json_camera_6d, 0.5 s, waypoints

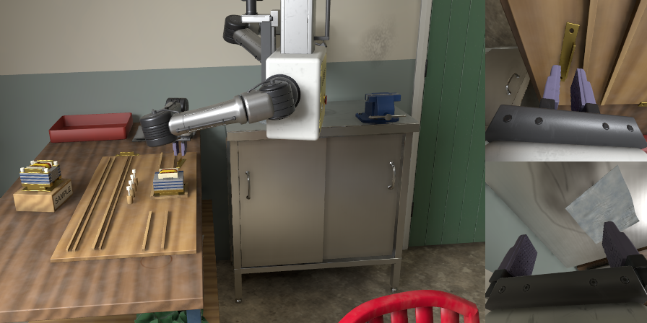R 277 -447 2409, 2 94 35, -21 34 -92, 94. L -238 -39 1985, 2 94 35, -99 -2 13, 18. Base. Camera 703, -2 -94 -35
{"right": {"position": [0.277, -0.447, 2.409], "rotation": [0.978, 0.050, -0.204, -0.209, 0.343, -0.916], "gripper": 0.094}, "left": {"position": [-0.238, -0.039, 1.985], "rotation": [-0.134, 0.346, -0.929, -0.991, -0.024, 0.135], "gripper": 0.018}, "base": [0.000, 0.000, 0.000]}

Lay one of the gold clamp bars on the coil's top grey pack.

{"right": {"position": [0.277, -0.446, 2.409], "rotation": [0.978, 0.049, -0.204, -0.209, 0.343, -0.916], "gripper": 0.094}, "left": {"position": [-0.241, -0.012, 1.995], "rotation": [-0.147, 0.345, -0.927, -0.989, -0.028, 0.147], "gripper": 0.013}, "base": [0.000, 0.000, 0.000]}
